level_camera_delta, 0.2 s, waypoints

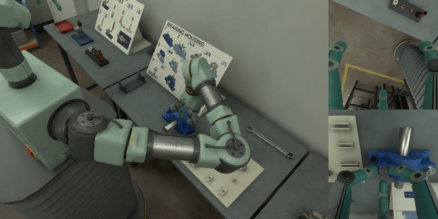R 105 685 568, 0 100 0, -18 0 98, 27, tips 0 -21 147, 19 11 147, -19 11 147. L -584 468 1065, 0 100 0, 100 0 4, 142, tips 0 82 147, 71 -41 147, -71 -41 147. Base. Camera 792, 0 75 67, 100 0 0

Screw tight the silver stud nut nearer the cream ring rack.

R500497500500453500501t500500500i501501501m500500500 L500500500 B500500500
